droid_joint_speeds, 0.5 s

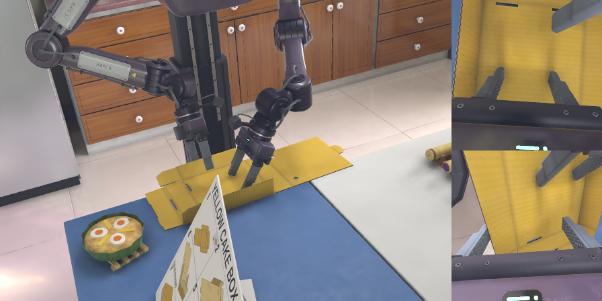R joints -13 48 -60 120 31 -58 -49, 298 -151 797, 47 1 -88, 88 3 47, 110. L joints 5 0 -26 80 -56 -55 -7, 381 -82 778, 2 -51 -86, -100 -3 0, 70. Torso joints 811. Base. Camera 1396 -458 1534, -81 28 -53, 38 92 -9

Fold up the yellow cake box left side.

[-0.35, -0.55, 1.04, 0.00, -1.39, -0.44, 0.32, 0.00, 0.00, 0.00, 0.00, 0.00, 0.00, 0.00, 0.00, 0.37, 0.000, 0.000, 0.000, 0.000]
